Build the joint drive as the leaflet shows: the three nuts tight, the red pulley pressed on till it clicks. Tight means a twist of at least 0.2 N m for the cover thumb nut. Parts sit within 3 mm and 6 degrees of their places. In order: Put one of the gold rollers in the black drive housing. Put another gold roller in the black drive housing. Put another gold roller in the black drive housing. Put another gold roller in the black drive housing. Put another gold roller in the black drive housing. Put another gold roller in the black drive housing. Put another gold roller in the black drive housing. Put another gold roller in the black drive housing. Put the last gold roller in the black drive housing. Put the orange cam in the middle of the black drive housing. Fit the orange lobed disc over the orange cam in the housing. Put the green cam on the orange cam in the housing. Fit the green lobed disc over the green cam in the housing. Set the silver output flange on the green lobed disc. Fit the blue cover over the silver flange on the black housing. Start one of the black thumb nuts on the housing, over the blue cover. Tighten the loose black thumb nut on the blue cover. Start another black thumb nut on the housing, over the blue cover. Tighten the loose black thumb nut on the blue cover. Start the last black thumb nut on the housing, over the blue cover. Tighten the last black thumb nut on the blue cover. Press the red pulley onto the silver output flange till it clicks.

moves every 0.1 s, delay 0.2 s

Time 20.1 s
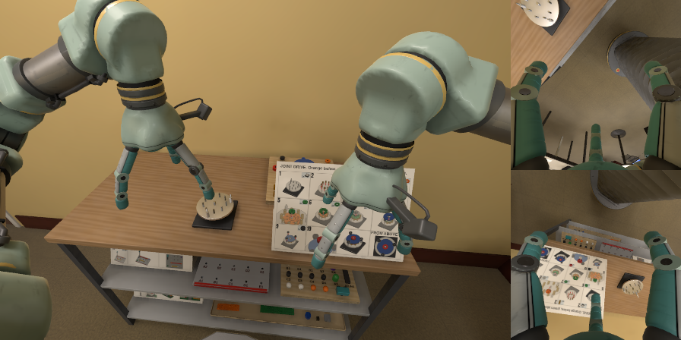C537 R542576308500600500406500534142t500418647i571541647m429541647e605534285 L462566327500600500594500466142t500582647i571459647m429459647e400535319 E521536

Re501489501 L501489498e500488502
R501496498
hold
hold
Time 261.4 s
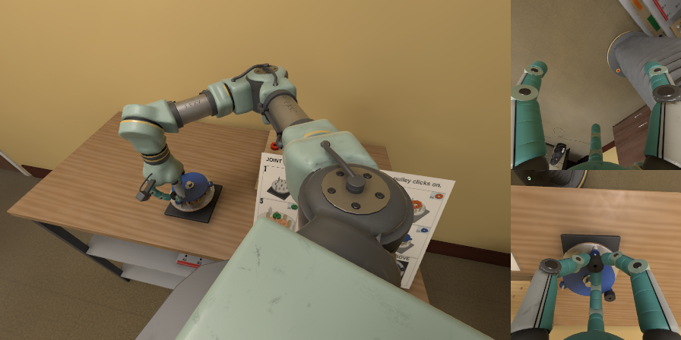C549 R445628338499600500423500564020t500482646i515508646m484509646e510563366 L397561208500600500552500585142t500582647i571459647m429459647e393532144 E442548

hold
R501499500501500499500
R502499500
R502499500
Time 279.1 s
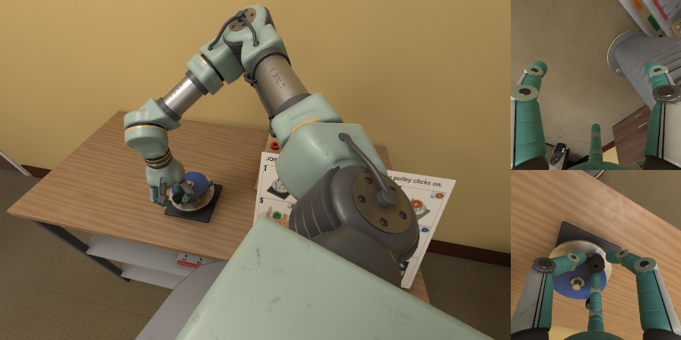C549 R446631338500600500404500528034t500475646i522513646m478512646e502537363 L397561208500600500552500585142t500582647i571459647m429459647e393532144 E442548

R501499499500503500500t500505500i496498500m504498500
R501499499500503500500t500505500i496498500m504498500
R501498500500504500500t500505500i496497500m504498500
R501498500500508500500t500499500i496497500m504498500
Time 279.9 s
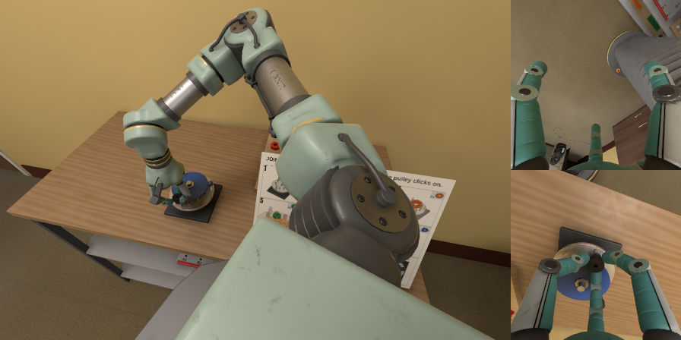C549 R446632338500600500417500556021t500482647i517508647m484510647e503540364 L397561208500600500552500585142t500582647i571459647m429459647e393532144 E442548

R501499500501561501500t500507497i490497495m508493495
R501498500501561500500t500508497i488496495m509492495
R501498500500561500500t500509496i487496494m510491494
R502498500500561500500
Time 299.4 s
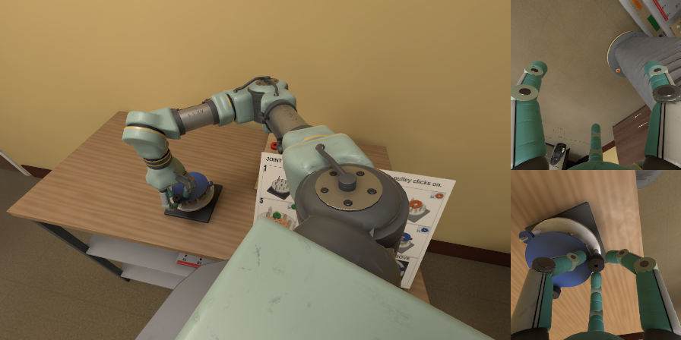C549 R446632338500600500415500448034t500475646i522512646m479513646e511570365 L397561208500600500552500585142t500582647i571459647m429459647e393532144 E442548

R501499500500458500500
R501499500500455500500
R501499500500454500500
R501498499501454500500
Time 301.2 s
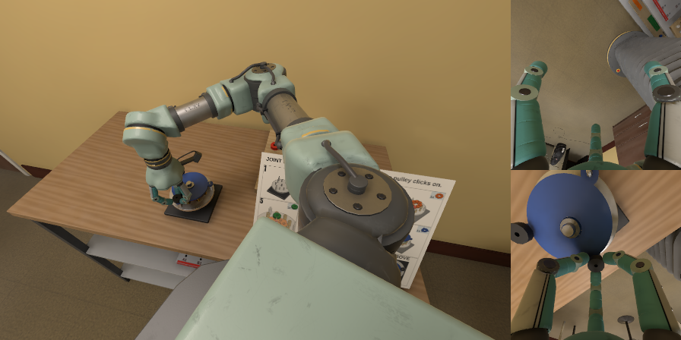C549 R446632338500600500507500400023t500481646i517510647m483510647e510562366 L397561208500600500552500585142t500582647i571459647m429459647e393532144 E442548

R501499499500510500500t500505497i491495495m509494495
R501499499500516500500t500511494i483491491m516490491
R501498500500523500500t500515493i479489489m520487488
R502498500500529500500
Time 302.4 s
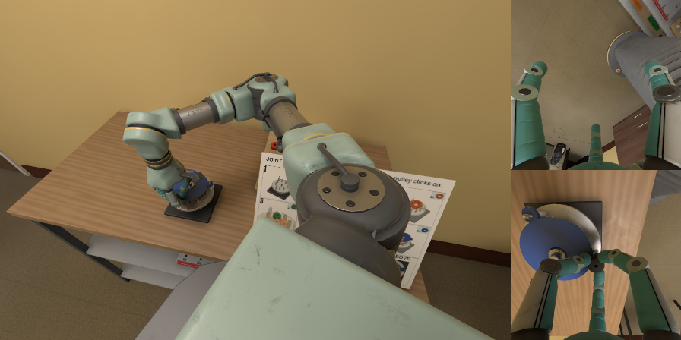C549 R446632338500600500426500433018t500484645i516502645m488514646e511569365 L397561208500600500552500585142t500582647i571459647m429459647e392532144 E442548

Ri476506490m510475488
hold
Rt501513493i476507490m510474488
Rt500507497i487503496m506487495
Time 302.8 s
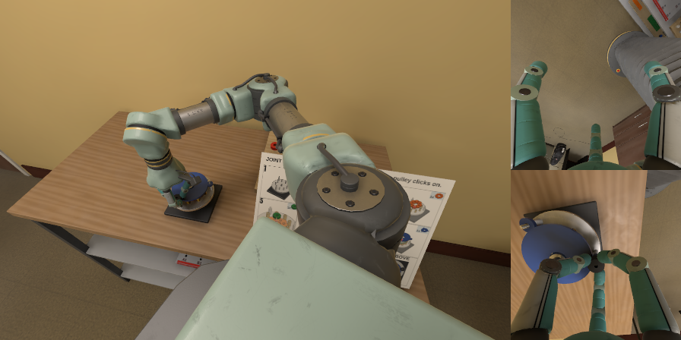C549 R446632338500600500423500436018t500484645i516502645m488514646e511568366 L397561208500600500552500585142t500582647i571459647m429459647e392532144 E442548

Rt500500501i500499500m501500500
Rt500498500i501501500m499501500
Rt500497500i502502500m497500500
Rt500497499i502503499m496501500
Rt500494500i504507500m493501500
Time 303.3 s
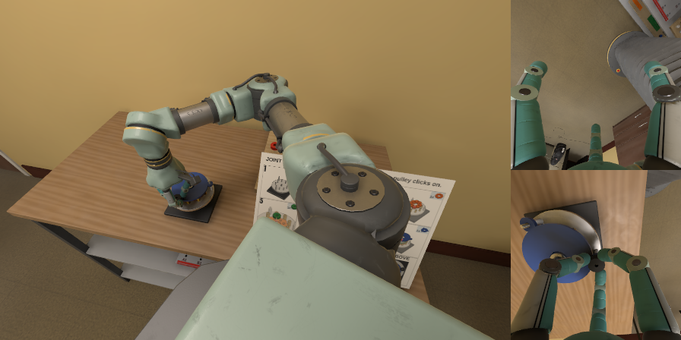C549 R446632339500600500423500437023t500481646i520501646m488515646e511568366 L397561208500600500552500585142t500582647i571459647m429459647e392532144 E442548

Ri505508500m493500500
Rt500496500i502508501m494498500
Rt500498501m496498501
Ri499503501
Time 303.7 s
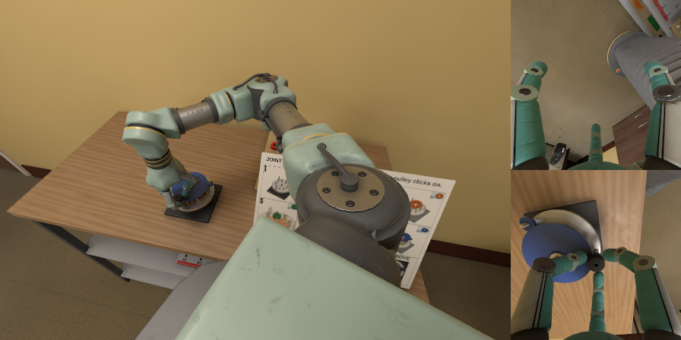C549 R446632339500600500423500437034t500475646i524510646m480515646e511568365 L397561208500600500552500585142t500582647i571459647m429459647e393532144 E442548

R502495499
R502487500m499499500
R508484506500491500500
R518487517500474500500
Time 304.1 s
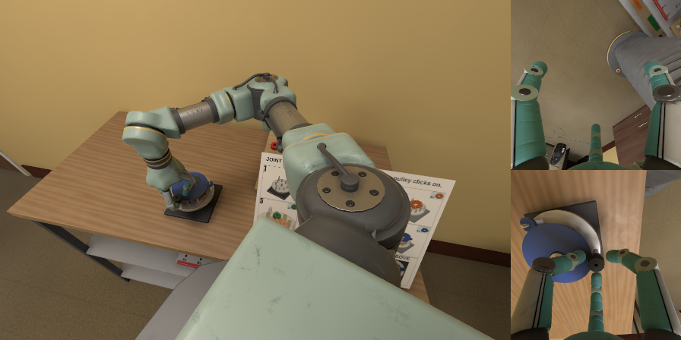C549 R446630338500600500423500437036t500474647i523513647m478514647e511568366 L397561208500600500552500585142t500582647i571459647m429459647e393532144 E442548

R530493529500460500500
R540496539500453500500
R546497544500451500500
R550498548500451500500
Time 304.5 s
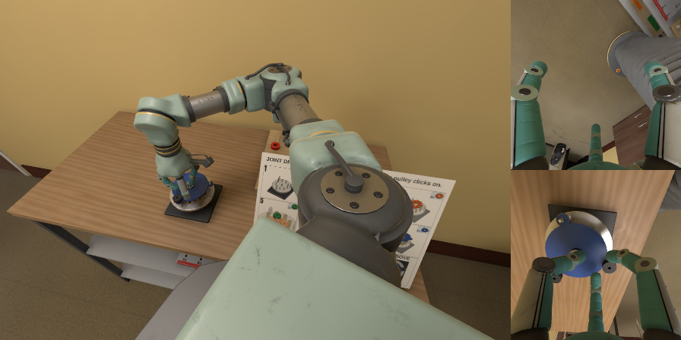C549 R455627348500600500455500411036t500474647i523513647m477513647e523562368 L397561208500600500552500585142t500582647i571459647m429459647e393532144 E442548

R551499549500451500500
R551499550501451500500
R550499550501451500500
R550498550501451500500
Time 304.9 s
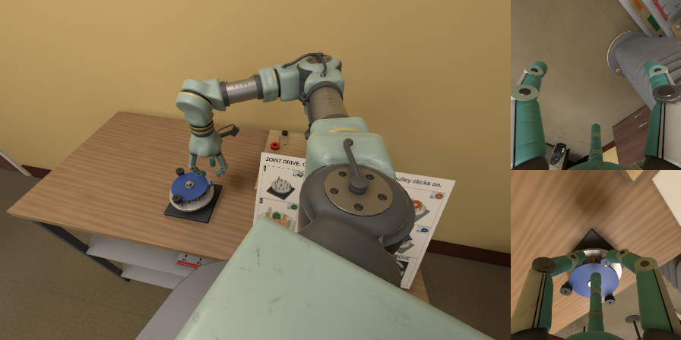C549 R473627366499600500516500401036t500474647i523513647m477513647e543557367 L397561208500600500552500585142t500582647i571459647m429459647e392532144 E442548

R551499549501451499500
R551499549501451499500
R551498549500451500500
R550498549500452500500
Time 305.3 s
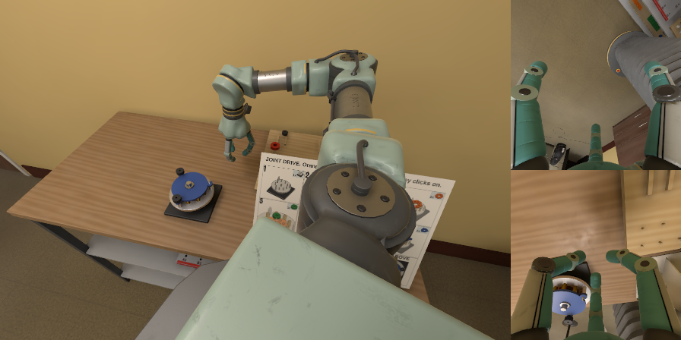C549 R491627385500600500571500429036t500474647i523513647m477513647e557556363 L397561208500600500552500585142t500582647i571459647m429459647e392532144 E442548

R549498549501453500500
R548499550503453499500
R548498552504453499500
R548499553504453498500
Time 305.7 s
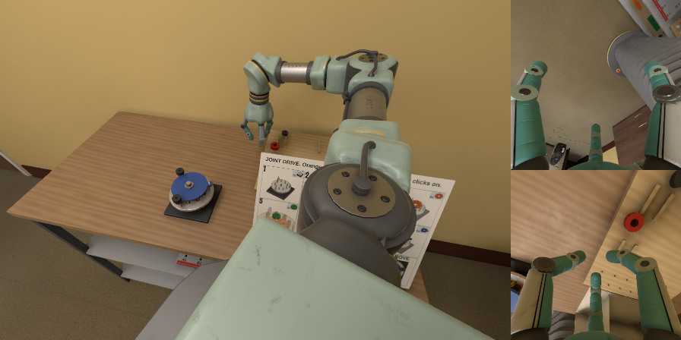C549 R509627404500600500598500482036t500474647i523513647m477513647e564555361 L397561208500600500552500585142t500582647i571459647m429459647e392532144 E442548

R548502552504453498500
R544511548504452497500
R537520542505451497500
R526527532505453496500e476508509
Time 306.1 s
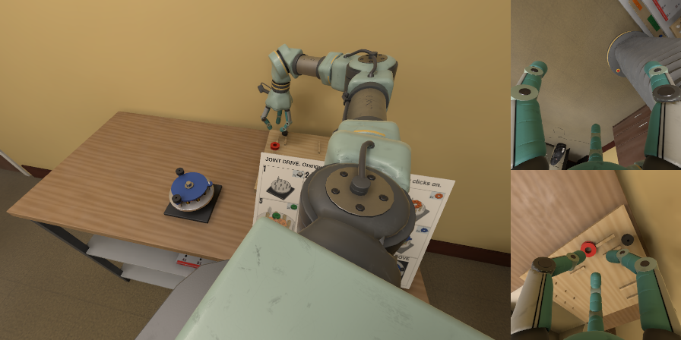C549 R526629424500600504591498540036t500474647i523513647m477513647e562556362 L397561208500600500552500585142t500582647i571459647m429459647e392532144 E442548

R516529521504457496500
R507524510503466497500
R503517503502476498500
R501508499501488499500
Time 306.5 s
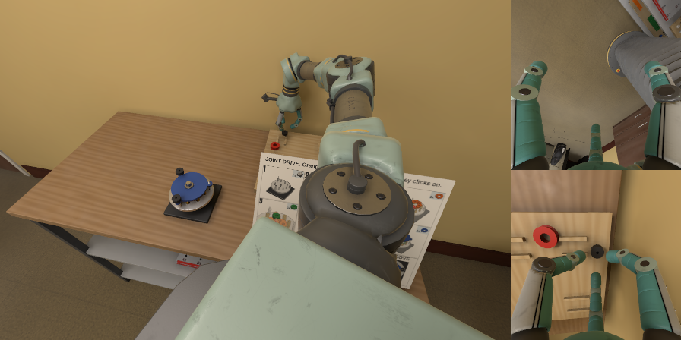C549 R534639434501600509557492582036t500474647i523513647m477513647e554559364 L397561208500600500552500585142t500582647i571459647m429459647e392532144 E442548

R500502498
hold
hold
hold
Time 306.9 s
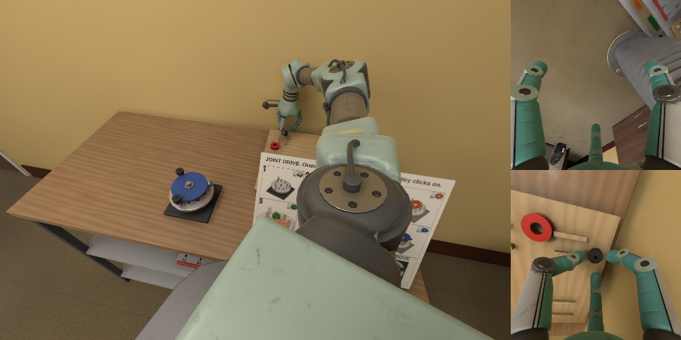C549 R534642434500600510548491587036t500474647i523513647m477513647e553560364 L397561208500600500552500585142t500582647i571459647m429459647e392532144 E442548

hold
hold
R500497498
R499497497
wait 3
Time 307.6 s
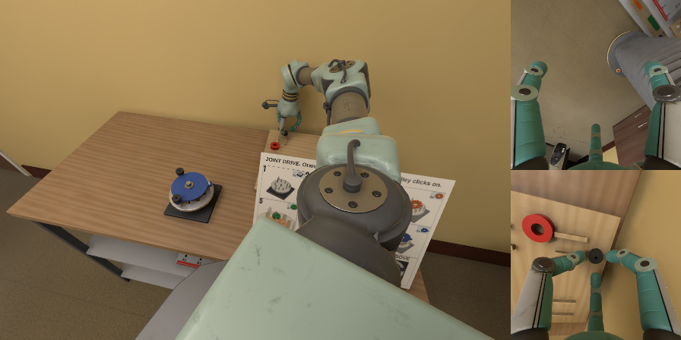C549 R533642434501600510548491587036t500474647i523513647m477513647e554560364 L397561208500600500552500585142t500582647i571459647m429459647e392532144 E442548

R500502499
R500506500
R501510500
R501510500
R501508499
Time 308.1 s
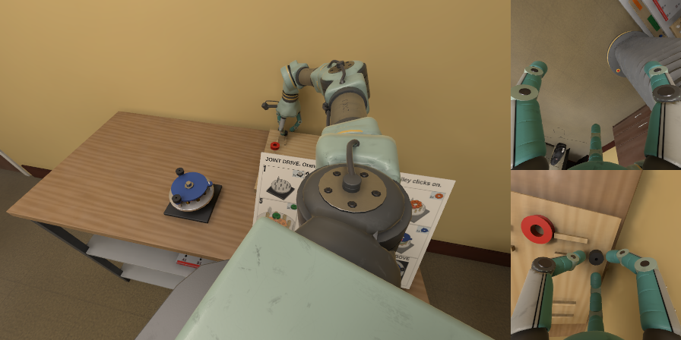C549 R533644434501600510548491587036t500474647i523513647m477513647e552562365 L397561208500600500552500585142t500582647i571459647m429459647e392532144 E442548

R500505499
R500502499
hold
hold
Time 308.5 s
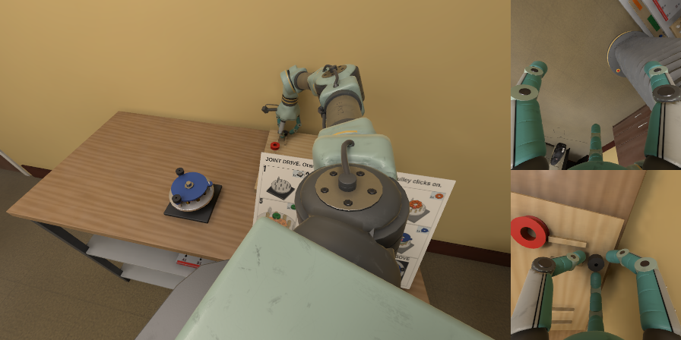C549 R534647434501600510548491587036t500474647i523513647m477513647e550563365 L397561208500600500552500585142t500582647i571459647m429459647e392532144 E442548

Rt500499500
hold
Rt500505500i496498500m504498500
Rm505497500
Rt500505500i495498500
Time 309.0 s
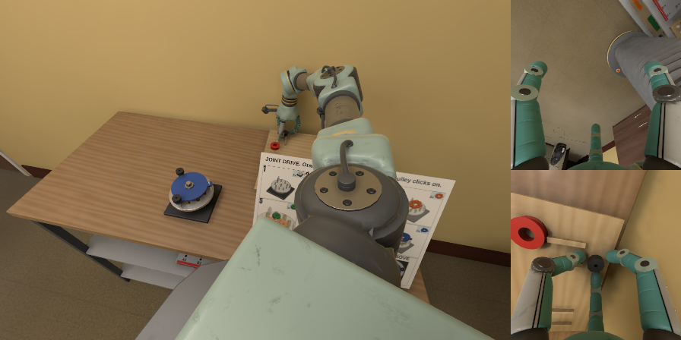C549 R533647435500600510548491587034t500475647i522512647m478513647e550564365 L397561208500600500552500585142t500582647i571459647m429459647e392532144 E442548

Rt500505500i495498500m505497500
Rt500505500i496498500m505497500
Rt500505500i496497500m505497500
Rt500502499i497498498m504498498
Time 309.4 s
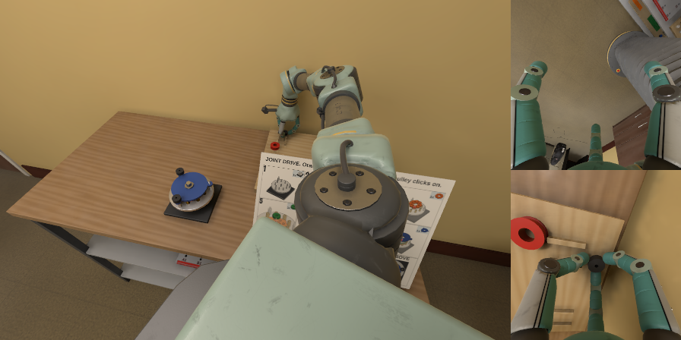C549 R533647435500600510548491587023t500481647i517510647m483510647e550563365 L397561208500600500552500585142t500582647i571459647m429459647e392532144 E442548

Rt500505497i492495496m507496496
Rt500509495i488493493m511494493
Rm511494494
R500497498
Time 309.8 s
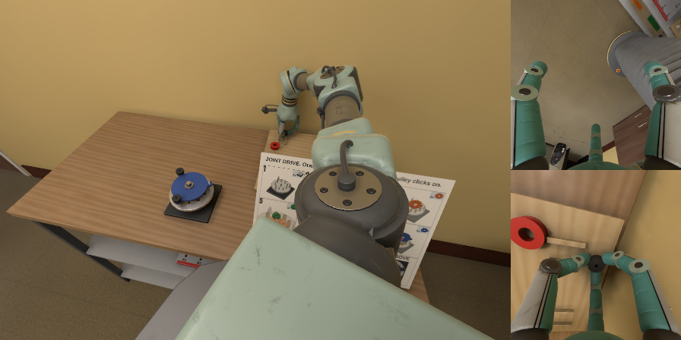C549 R533647435501600510548491587020t500482646i516509646m485509647e550564365 L397561208500600500552500585142t500582647i571459647m429459647e392532144 E442548

R500492497i489494495
R500485496
R500475495
R497466492500499500500
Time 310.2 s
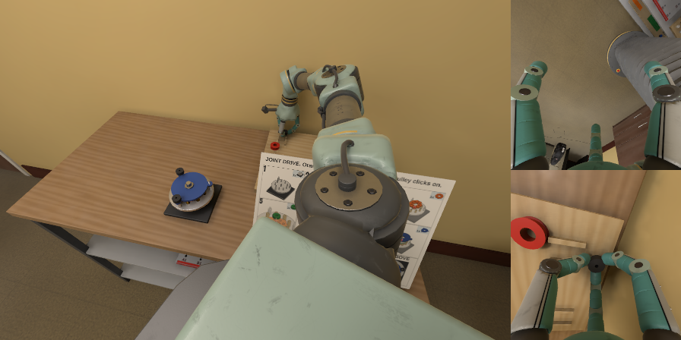C549 R533645434501600510548491587020t500483646i516509646m485509646e552562365 L397561208500600500552500585142t500582647i571459647m429459647e392532144 E442548

R491459485
R483457476500499500500
R471465465500496500500
R462477456500492500500
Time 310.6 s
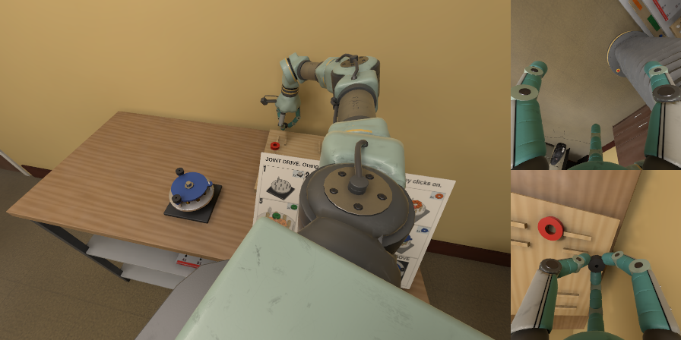C549 R530632430500600510547491588020t500483646i516509646m485509646e560556362 L397561208500600500552500585142t500582647i571459647m429459647e392532144 E442548

R456488450500489500500
R455495447499488500500
R455498446499488500500
R455499446499488500500
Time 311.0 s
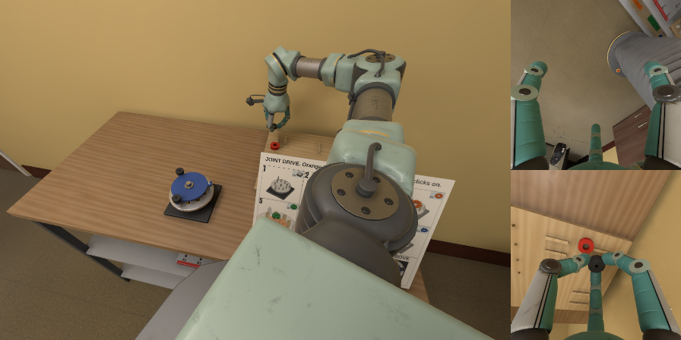C549 R515626413499599510536491593020t500483646i516509646m485509646e567555360 L397561208500600500552500585142t500582647i571459647m429459647e392532144 E442548

R456499446500488500500
R456499446499488500500
R456498446499488501500
R455498447499488501500e473498511
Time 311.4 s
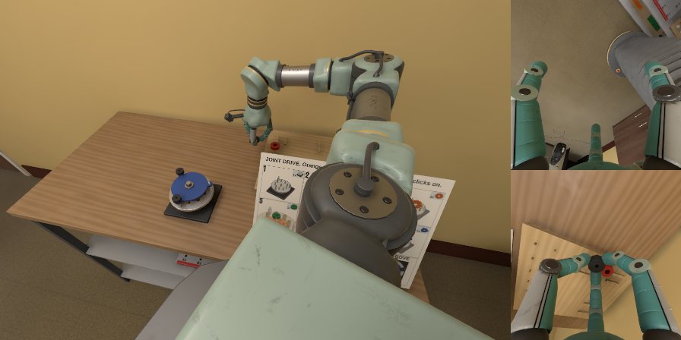C549 R499627393498599510521491597020t500483646i516509646m485509646e564555361 L397561208500600500552500585142t500582647i571459647m429459647e392532144 E442548

R455498447500488500500e467497512 Le500499500
R456498447500488500500e463498512
R459499450500488500500e460499512
R462499453499488500500
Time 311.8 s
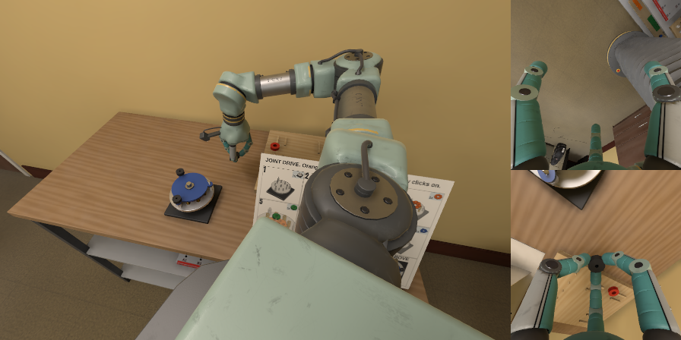C549 R482627374497599510506491599020t500483646i516509646m485509646e553555365 L397561208500600500552500585142t500582647i571459647m429459647e392532144 E442548

R467499460499488501500
R474500467499489500500
R482502477500491500500
R489503486500494500500
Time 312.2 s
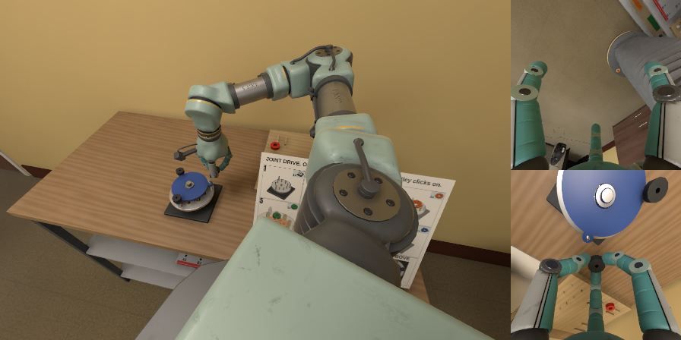C549 R470627358495600508491491599020t500483646i516509646m485509646e540554368 L397561208500600500552500585142t500582647i571459647m429459647e393532144 E442548

R495503492500496501500
hold
hold
hold
